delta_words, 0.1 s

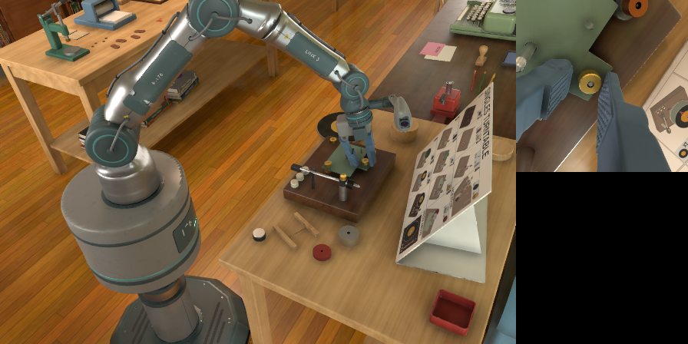R 225 802 988, 23 97 -6, 95 -24 -22, 29. Base. Camera 876, -7 63 77, 99 10 0

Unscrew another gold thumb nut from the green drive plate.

R left 1 down 3 near 3 cw 25 open 3 B500500500
